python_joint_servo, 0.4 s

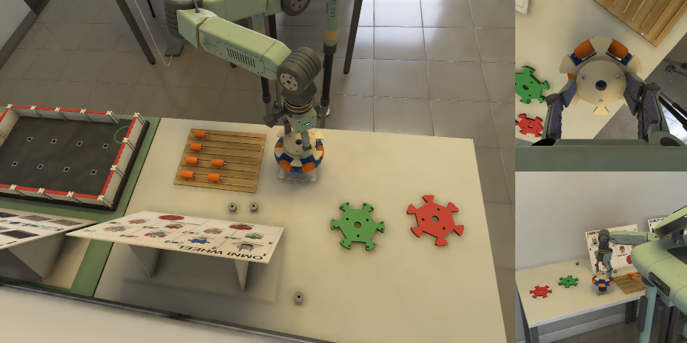R joints 46 107 -83 108 -72 91 123, 683 81 127, 1 0 -100, -87 -50 -1, 77. Torso joints 614. Base. Camera 1153 135 838, -45 -18 -88, -17 98 -12
arm.servo_j([0.808, 1.865, -1.450, 1.888, -1.261, 1.587, 2.149])
arm.gripper.move(0.077)
torso.move(0.614)
base.move(0.000, 0.000, 0.000)

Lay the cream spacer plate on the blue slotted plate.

arm.servo_j([0.807, 1.860, -1.459, 1.892, -1.267, 1.579, 2.153])
arm.gripper.move(0.068)
